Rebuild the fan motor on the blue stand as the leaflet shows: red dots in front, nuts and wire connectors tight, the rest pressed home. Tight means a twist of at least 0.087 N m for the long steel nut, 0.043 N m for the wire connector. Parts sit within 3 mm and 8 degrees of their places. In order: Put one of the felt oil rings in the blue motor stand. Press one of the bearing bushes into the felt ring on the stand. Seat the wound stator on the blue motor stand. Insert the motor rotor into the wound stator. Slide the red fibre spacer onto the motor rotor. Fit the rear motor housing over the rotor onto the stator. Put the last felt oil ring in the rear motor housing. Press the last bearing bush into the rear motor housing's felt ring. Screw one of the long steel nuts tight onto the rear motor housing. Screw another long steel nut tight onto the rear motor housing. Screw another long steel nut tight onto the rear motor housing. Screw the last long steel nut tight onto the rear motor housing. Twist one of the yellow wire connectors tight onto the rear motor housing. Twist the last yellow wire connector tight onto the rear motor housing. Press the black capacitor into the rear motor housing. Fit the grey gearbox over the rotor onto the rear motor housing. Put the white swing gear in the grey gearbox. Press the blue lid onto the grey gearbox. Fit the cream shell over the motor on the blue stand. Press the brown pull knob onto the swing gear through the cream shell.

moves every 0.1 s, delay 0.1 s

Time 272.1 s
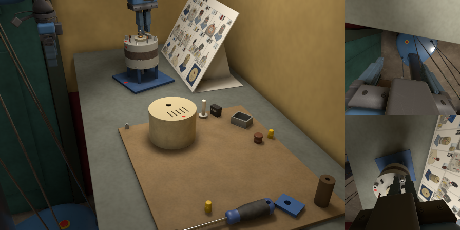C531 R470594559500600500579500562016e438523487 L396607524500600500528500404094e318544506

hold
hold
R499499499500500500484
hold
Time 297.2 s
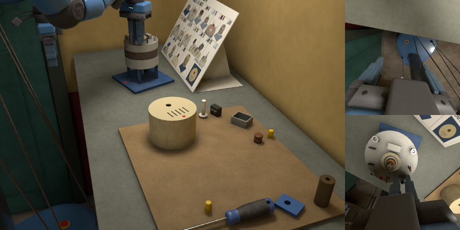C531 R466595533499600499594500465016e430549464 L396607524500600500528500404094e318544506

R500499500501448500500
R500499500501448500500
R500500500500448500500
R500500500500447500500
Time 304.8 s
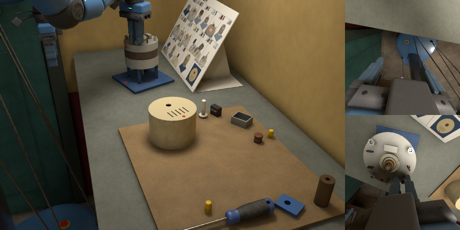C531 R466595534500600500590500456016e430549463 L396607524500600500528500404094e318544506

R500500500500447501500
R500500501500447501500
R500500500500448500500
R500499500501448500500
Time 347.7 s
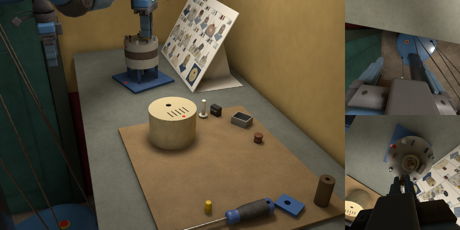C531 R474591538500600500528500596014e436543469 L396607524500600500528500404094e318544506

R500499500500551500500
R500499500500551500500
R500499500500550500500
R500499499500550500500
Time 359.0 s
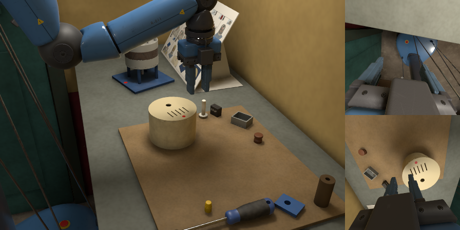C531 R513599445500600500406500465030e438560425 L396607524500600500528500404094e318544506

R508515439
R505518439500499500500
R501521439
R499521440
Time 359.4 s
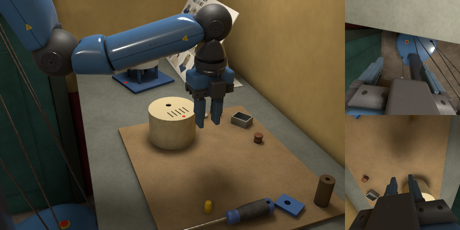C531 R517607418500600501407500464030e438560417 L396607524500600500528500404094e318544506

R498520441499499499500
R497521444
R496522449
R497519464
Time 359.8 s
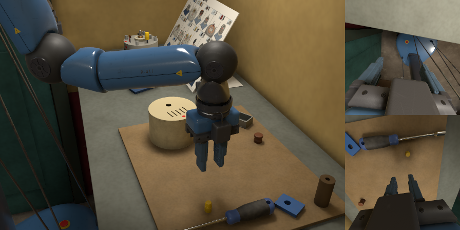C531 R516616392500600501407500463030e438560409 L396607524500600500528500404094e318544506

R499514480
R500507492
R500501498
hold
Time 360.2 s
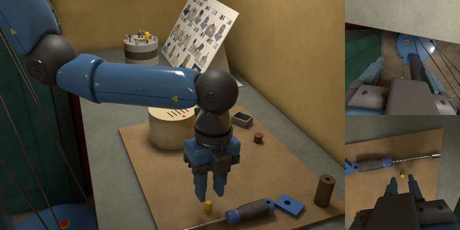C531 R515623381500600500407500463030e439559406 L396607524500600500528500404094e318544506

hold
R500509501
R500519501
R501520501
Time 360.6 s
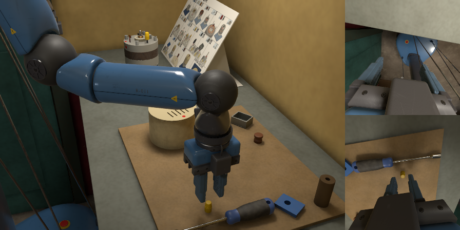C531 R515624381500600500407500463030e439559406 L396607525500600500528500404094e318544506

R501516500
R501509500
R500503500
hold
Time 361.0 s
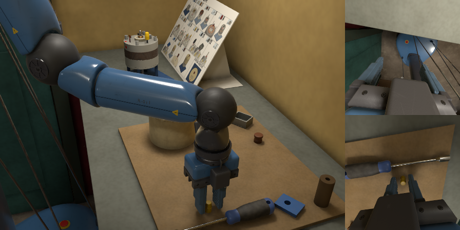C531 R515631381500600500407500463030e440559405 L396607524500600500528500404094e318544506

R499500500500500500478
R500500500
hold
hold
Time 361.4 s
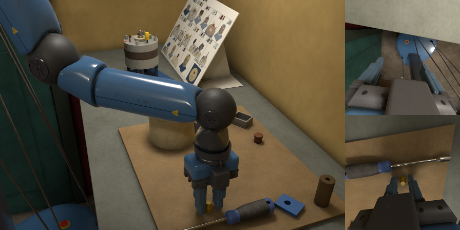C531 R515632381500600500407500463030e440559405 L396607524500600500528500404094e318544506

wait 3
R500500500
hold
hold
R500491502500498500500
R500481506500494500500
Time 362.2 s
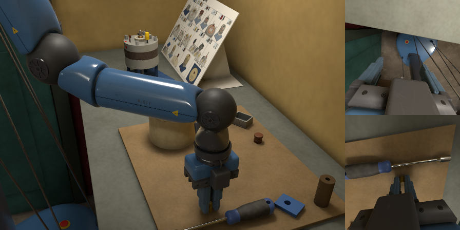C531 R515632381500600500407500463014e440559405 L396607524500600500528500404094e318544506

R497475518500484500500
R493474530500473501500
R490476538500466501500
R490479541500463501500
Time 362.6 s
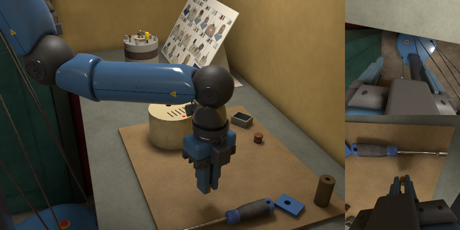C531 R514622388500600500419500442014e436561409 L396607524500600500528500404094e318544506

R490482541500462500500
R491484540500463500500
R490486539500463501500
R490487540501463501500
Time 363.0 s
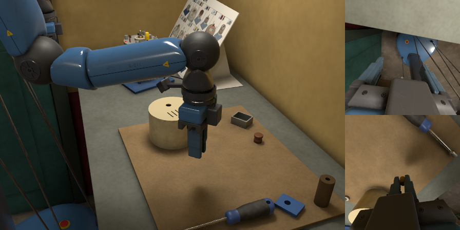C531 R510613406501600499463499407014e430563414 L396607525500600500528500404094e318544506

R489488540501463501500
R489488540500463501500
R489488540500463501500
R489488539501463500500
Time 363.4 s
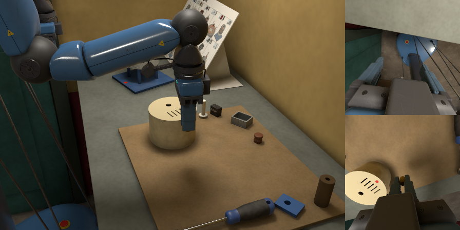C531 R505607424500600499519499402014e426564418 L396607524500600500528500404094e318544506

R490489539501463500500
R489490540500463501500
R488490541500463500500
R488490541501464500500
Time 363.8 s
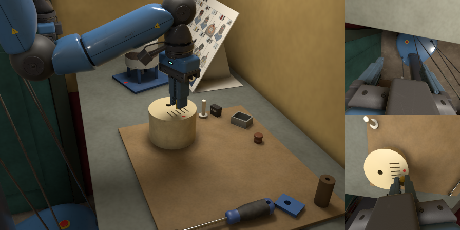C531 R500603442500600499570499428014e425564422 L396607524500600500528500404094e318544506

R487490541501464499500
R487490541501463498500
R486491539501463498500
R486492538501463498500
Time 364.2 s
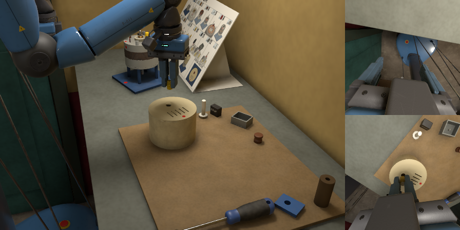C531 R494598460502600500597498478014e424564426 L396607524500600500528500404094e318544506

R486492539501463498500
R487492540501464497500
R486492539501464497500
R485492539500463498500
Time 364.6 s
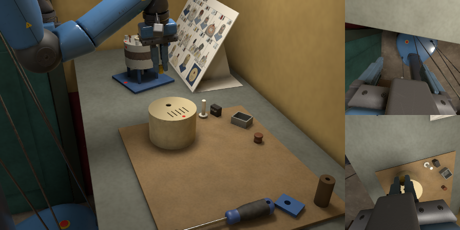C531 R487595478505600503594494534014e424563430 L396607524500600500528500404094e318544506

R484492539500463498500
R485492540500463498500
R485492540499463499500
R484492540499464499500
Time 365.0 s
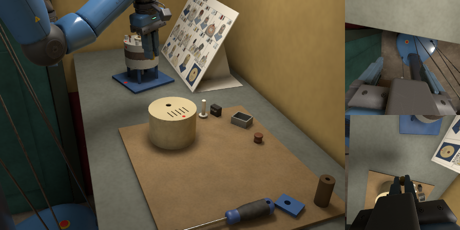C531 R481592493506600505566492575014e426562437 L396607524500600500528500404094e318544506

R484493540499464499500
R485493539498463499500
R485493538498463499500
R484494538498463500500
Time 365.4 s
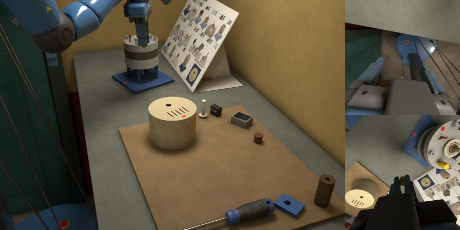C531 R473588513504600506508494600014e428558448 L396607524500600500528500404094e318544506

R482494537496463501500
R482495537496464502500
R483497536497465502500
R484499533498468501500
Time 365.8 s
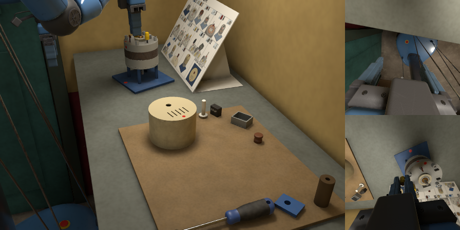C531 R465586529501600501453499588014e429551461 L396607524500600500528500404094e318544506

R488501524499476500500
R493503514500485500500
R497503506501493500500
hold
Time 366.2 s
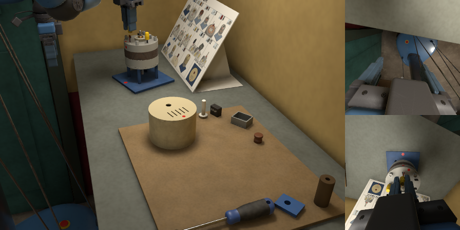C531 R460586540500600499424501565014e429546469 L396607525500600500528500404094e318544506

hold
hold
hold
R500501498
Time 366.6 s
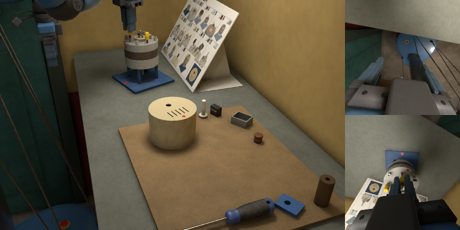C531 R460587541500600500423500564014e429546469 L396607524500600500528500404094e318544506

R500502496
R500503497
R500505498
R500506499
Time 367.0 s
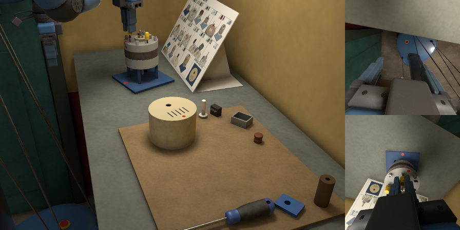C531 R460587540500600500423500564014e429546468 L396607525500600500528500404094e318544506

R500506500
R500505500
R500503500
R501501499
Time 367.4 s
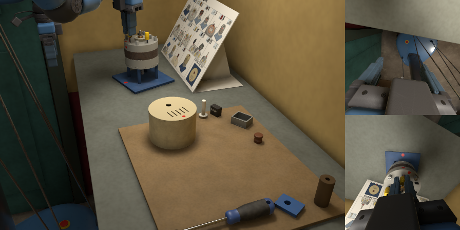C531 R459590540500600500423500564014e428547468 L396607525500600500528500404094e318544506

hold
hold
R501500498500523500500
R501500498500546500500
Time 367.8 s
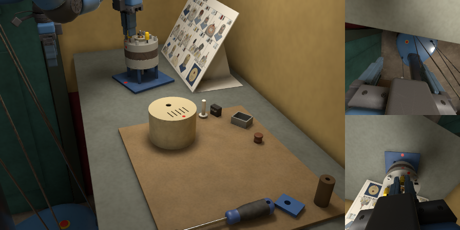C531 R459590540500600500426500567014e428547468 L396607525500600500528500404094e318544506

R501500498499553500500
R501500498499554500500
R501500498500555500500
R501500497500554500500
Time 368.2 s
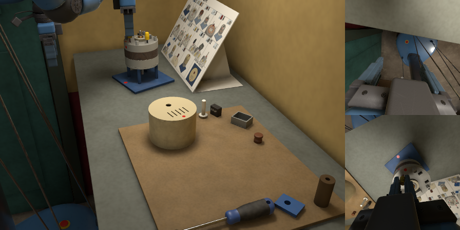C531 R459590540500600500487500599014e428547468 L396607525500600500528500404094e318544506

R500500497499554500500
R500500498499554500500
R500500498499554500500
R501500498499555500500
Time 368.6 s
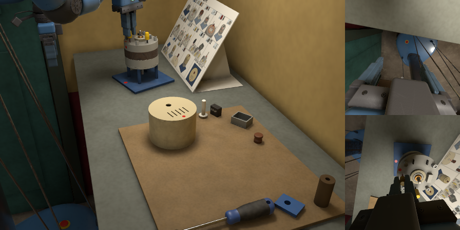C531 R459590540500600501563500577014e428547467 L396607525500600500528500404094e318544506

R501500498499555500500
R500500498499554500500
R500500498499554500500
R500500498499555500500
